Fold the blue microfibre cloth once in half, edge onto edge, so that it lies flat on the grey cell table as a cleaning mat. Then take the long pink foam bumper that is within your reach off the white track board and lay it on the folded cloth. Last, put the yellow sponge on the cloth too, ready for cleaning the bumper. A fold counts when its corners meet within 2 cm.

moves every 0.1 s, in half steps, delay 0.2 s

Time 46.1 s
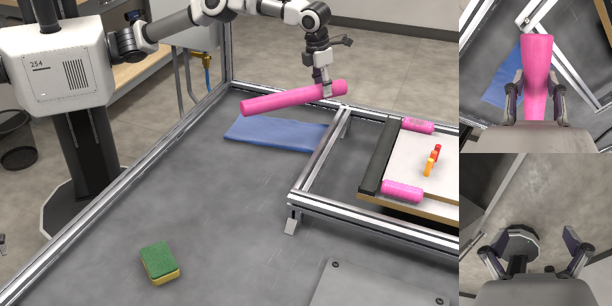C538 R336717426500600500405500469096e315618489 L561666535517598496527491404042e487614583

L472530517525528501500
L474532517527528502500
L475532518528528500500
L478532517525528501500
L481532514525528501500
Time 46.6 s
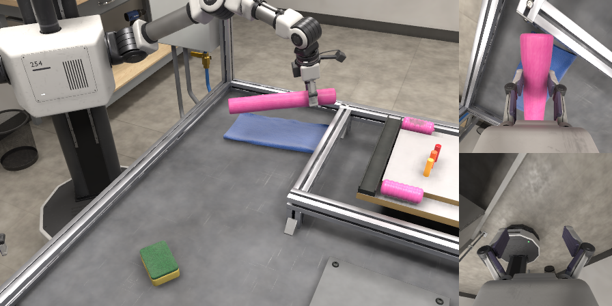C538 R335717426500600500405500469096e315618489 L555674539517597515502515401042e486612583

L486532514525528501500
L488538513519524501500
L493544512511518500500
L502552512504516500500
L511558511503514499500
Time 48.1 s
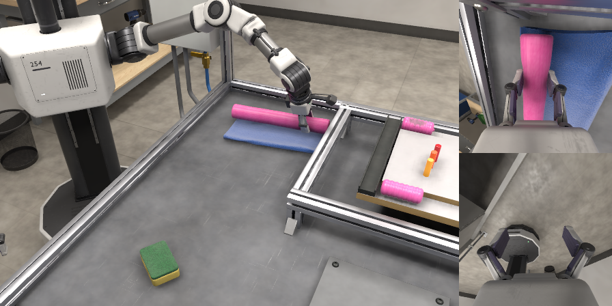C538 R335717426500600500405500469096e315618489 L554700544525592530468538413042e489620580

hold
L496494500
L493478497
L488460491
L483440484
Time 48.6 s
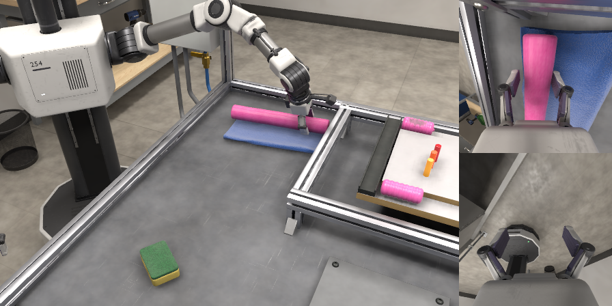C538 R336717426500600500405500469096e315618489 L554701544526592530468538413059e489620581

L476428480500502500503
L464432466498506499500
L450446454494510500504
L432462438490514498500
L423476428488518497504
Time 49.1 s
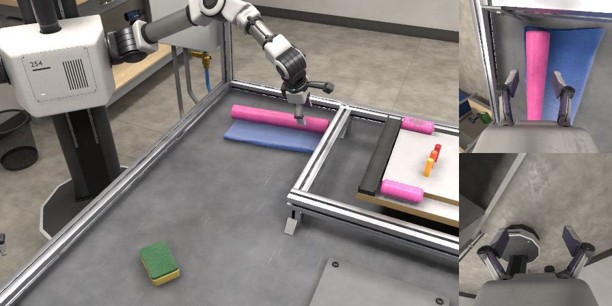C538 R335717426500600500405500469096e315618489 L550687539527592529467537413062e485612581

L418484424486522497500
L419488422486522497504
L419490422486522497500
L418492420486520499500
L419494418486520499500
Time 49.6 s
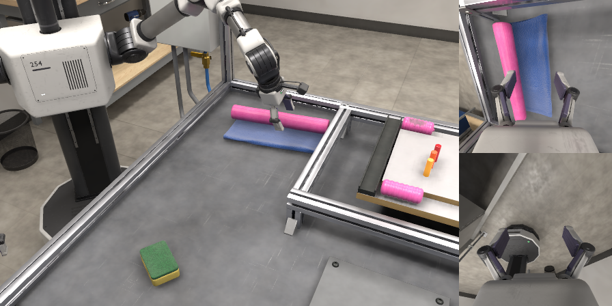C538 R335717426500600500405500469096e315618489 L531681521534593515454530417073e476601576

L421496417487520499504
L421500417487518501500
L423504418487516501500
L424504416487516501500
L425506414488516502503
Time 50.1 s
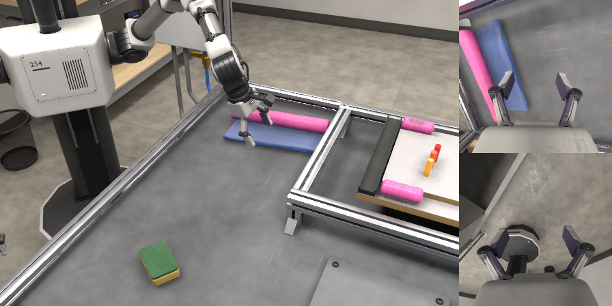C538 R335717426500600500405500469096e315618489 L511680499537593500441523423077e462594565

L427508413488516502500
L427510413487516501500
L426510415487516501500
L425510414488516502500
L425510412488516502500
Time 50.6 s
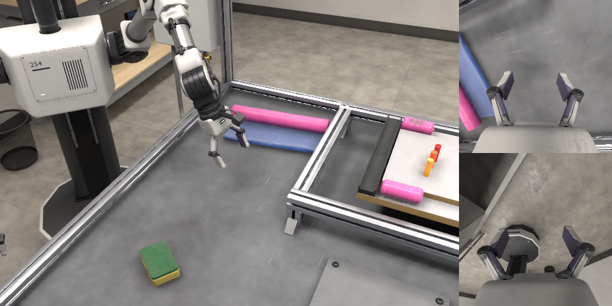C538 R335717426500600500405500469096e315618489 L493682477536592486431517429080e447594550

L427510413487516501504
L427512413487516501500
L428510415488516502503
L427510413488516502500
L427510413487516501500
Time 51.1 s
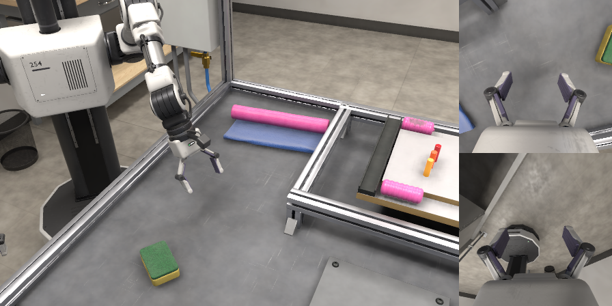C538 R335717426500600500405500469096e315618489 L475684454534590473422511438084e433601537

L426510415487516501500
L428510415488516502503
L431510419488514502500
L440510429488512502500
L453506445491510501500
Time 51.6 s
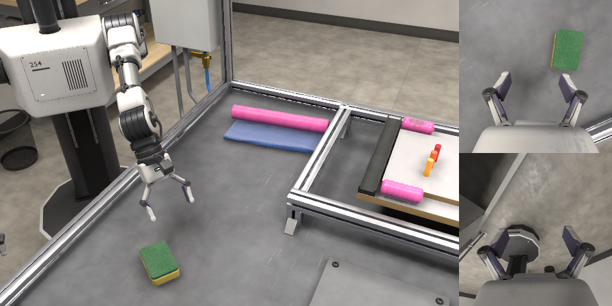C538 R335717426500600500405500469096e315618489 L456687432529588462415505448088e422614526

L469504464494508500500
L483502483
hold
hold
hold
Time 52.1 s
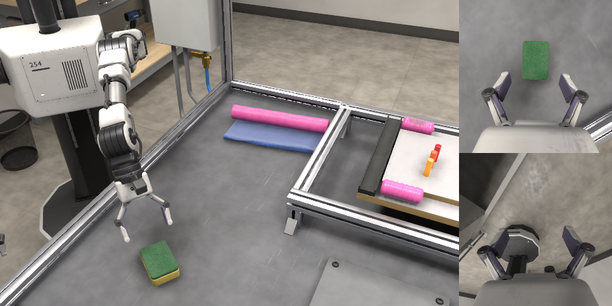C538 R335717426500600500405500469096e315618489 L446689419526586455411503454088e418626520

hold
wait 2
L505500504
L507500503
hold
hold
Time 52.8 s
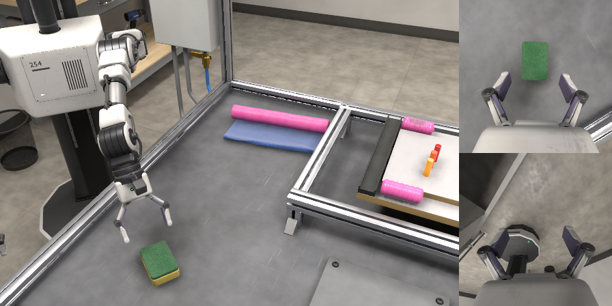C538 R335717426500600500405500469096e315618489 L446689419526585455411502454088e419626520

hold
L499516502
L501536496
L505550493
L507550492
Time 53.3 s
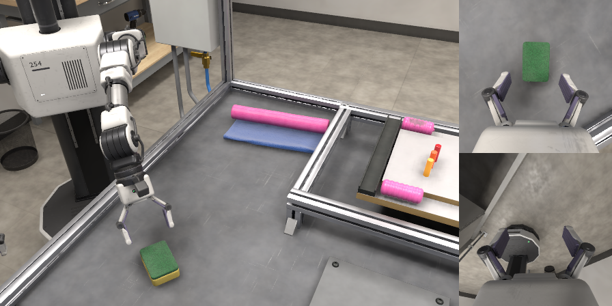C538 R335717426500600500405500469096e315618489 L447691418526586455411502454088e419627520

L506546491
L506538491
L503524497
hold
hold
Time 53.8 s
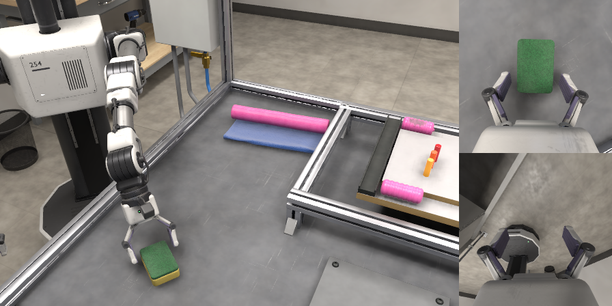C538 R335717426500600500405500469096e315618489 L448703415526586455411502454088e421641517

L497496507498500499460
hold
hold
hold
hold
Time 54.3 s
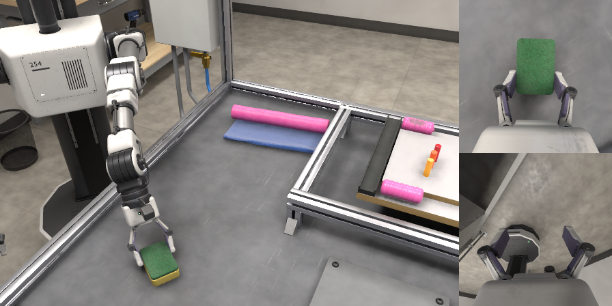C538 R335717426500600500405500469096e315618489 L448704415526585454411502454056e421642517

hold
L502498505
L505482509
L509462514
L519436529500498500500
L532422545503496499500
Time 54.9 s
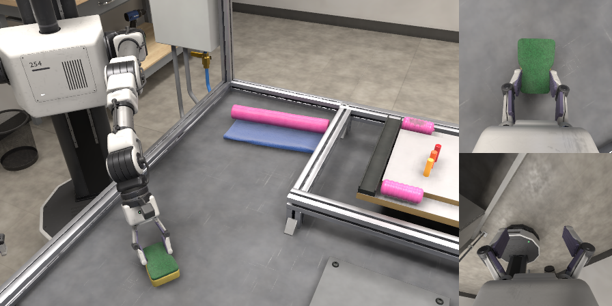C538 R335717426500600500405500469096e315618489 L449702415526585454411503454049e421641517

L553434562503486499500
L568460577503478499500
L578484585502472501500
L581494588502472501500
L583500589503474499500
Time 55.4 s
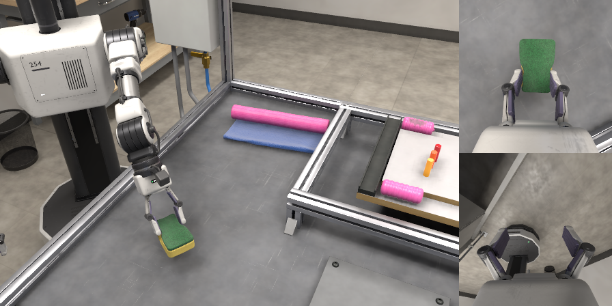C538 R335717426500600500405500469096e315618489 L459688427530585457415503447049e424618524

L581500588501474498500
L581500588501472498500
L581498588503472499500
L582498587503474499500
L582500587503474499500
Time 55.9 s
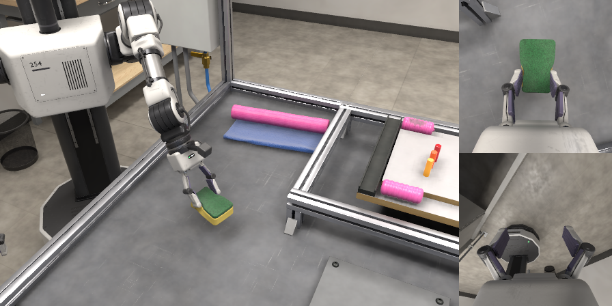C538 R335717426500600500405500469096e315618489 L479688449539585465430503429049e435605535

L579500588503472499500
L581500588503472499500
L581500588503472499500
L581498588501472496500
L579498588501472496500
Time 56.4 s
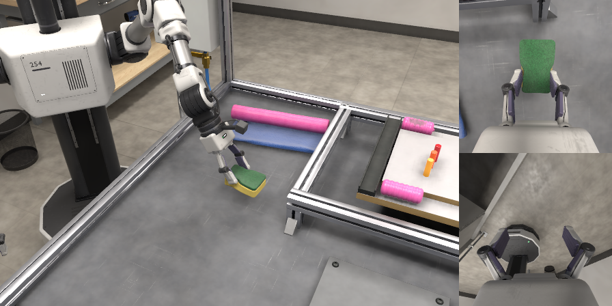C538 R335717426500600500405500469096e315618489 L500688470545586476447504415049e449599547

L581498588503472499500
L583500589503472499500
L581500588503472497500
L578500590501472496500
L575504588501474498500
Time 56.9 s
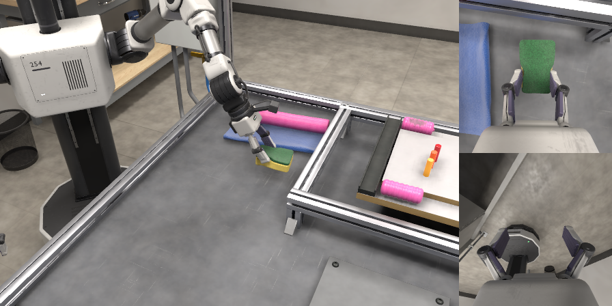C538 R335717426500600500405500469096e315618489 L520688492550586487468504405049e465599561

L567510585501480498500
L558516577503488497500
L546522572
L539528569501496496500
L531530558
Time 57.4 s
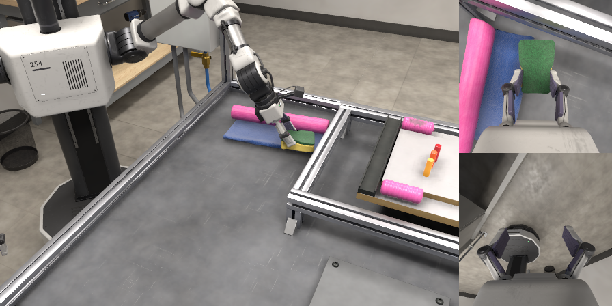C538 R336716426500600500405500469096e315618489 L538690513551586496485505401049e479604577

L523530544
L515530527
L509528516
L505518509
hold
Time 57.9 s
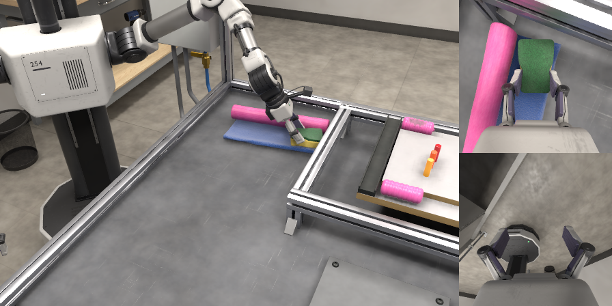C538 R336716426500600500405500469096e315618489 L546698526552585497487505401049e487611588

hold
hold
L499500502500500500524
hold
hold
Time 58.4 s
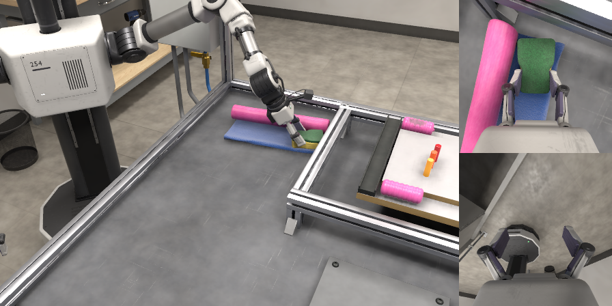C538 R335717426500600500405500469096e315618489 L547701526553585498487505401049e488612588

hold
hold
hold
L496488500502500501500
L496472499505500504500
L493452495509500506500
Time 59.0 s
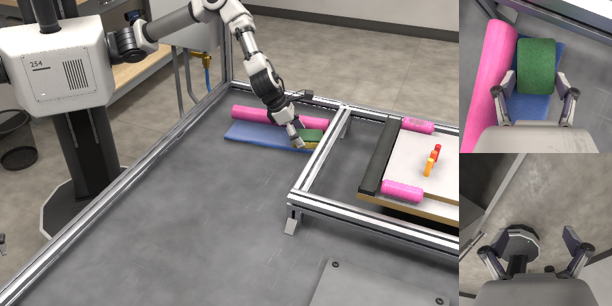C538 R336717426500600500405500469096e315618489 L547701526553585498487505401073e488613588

L489436489512500507500
L480430475514502508508
L465432458512506509500
L453434445512508509513
L449434439511508511500
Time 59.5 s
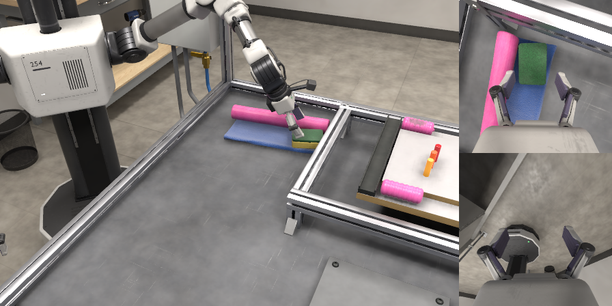C538 R335716426500600500405500469096e315618489 L544688522548588505486514402081e483607583

L451436439509508510505
L453442445507508509500
L461450457506508507503
L470462467506506507500
L480476479
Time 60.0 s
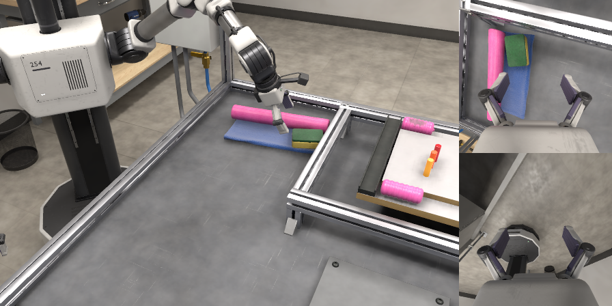C538 R335717426500600500405500469096e315618489 L532672507541591509477520405096e471600568

hold
hold
hold
hold
hold
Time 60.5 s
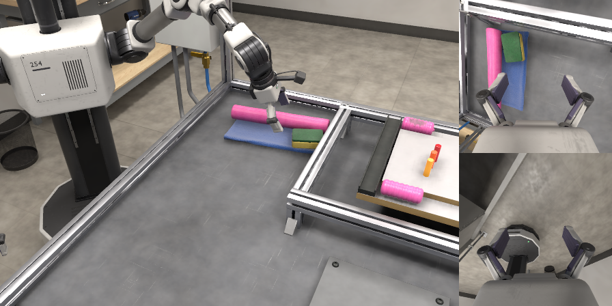C538 R335717426500600500405500469096e315618489 L529668503539592511475522406096e467600563

L495496502
hold
L496496500
hold
hold
hold
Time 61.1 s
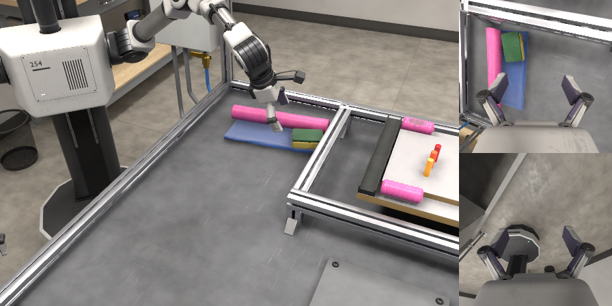C538 R335717426500600500405500469096e315618489 L529668503539592510475521406096e467599563

hold
hold
hold
hold
hold
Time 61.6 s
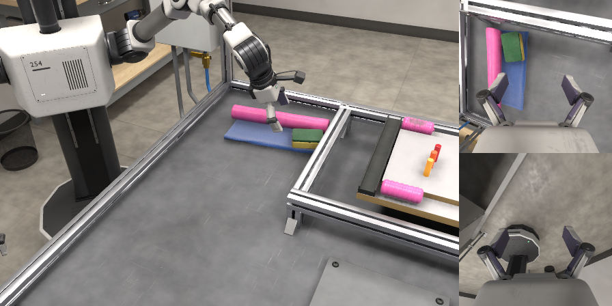C538 R336717426500600500405500469096e315618489 L529668503539592510475521406096e467600563

hold
hold
hold
hold
hold
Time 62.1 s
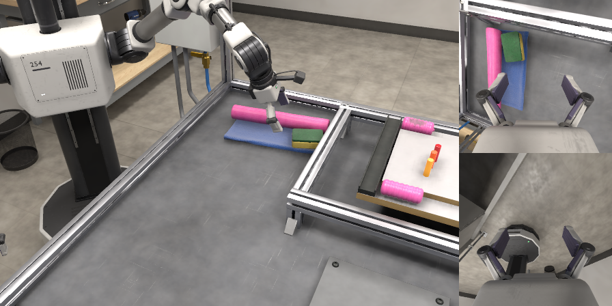C538 R336717426500600500405500469096e315618489 L529668503539592510475521406096e467600563

done
